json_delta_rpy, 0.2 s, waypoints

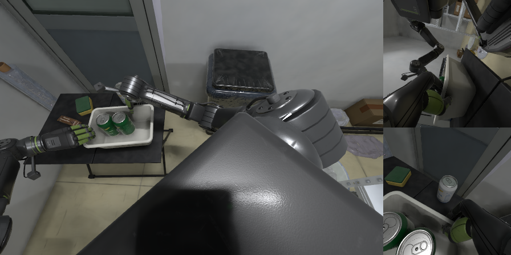R 541 -102 526, -1 36 -93, 82 -54 -21, 0, tips 15 39 123, 20 51 125, 5 51 124, -12 50 121, -27 50 109. L 541 96 529, 24 -67 -70, 69 62 -37, 0, tips 16 -43 121, 17 -54 124, 4 -55 124, -13 -55 122, -28 -54 109. Camera 70 -43 1084, 35 -32 -88, -67 -74 0

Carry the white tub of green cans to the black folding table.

{"right": {"position": {"x": 0.5, "y": 0.1, "z": -2.0}, "rotation": {"roll": 0.0, "pitch": -0.1, "yaw": 0.5}, "thumb": {"thumb_x": 0.2, "thumb_y": -2.6, "thumb_z": 0.1}, "index": {"index_x": -0.1, "index_y": 1.9, "index_z": -0.1}, "middle": {"middle_x": -0.1, "middle_y": 2.4, "middle_z": 0.0}, "ring": {"ring_x": 0.0, "ring_y": 2.3, "ring_z": 0.0}, "little": {"little_x": 0.0, "little_y": 2.5, "little_z": 0.0}}, "left": {"position": {"x": -0.6, "y": -1.3, "z": -1.0}, "rotation": {"roll": -0.1, "pitch": 0.1, "yaw": 0.2}, "thumb": {"thumb_x": -0.1, "thumb_y": 2.4, "thumb_z": 0.1}, "index": {"index_x": 0.1, "index_y": -2.2, "index_z": 0.3}, "middle": {"middle_x": 0.0, "middle_y": -2.1, "middle_z": 0.1}, "ring": {"ring_x": 0.2, "ring_y": -2.2, "ring_z": 0.1}, "little": {"little_x": 0.0, "little_y": -2.5, "little_z": 0.0}}}
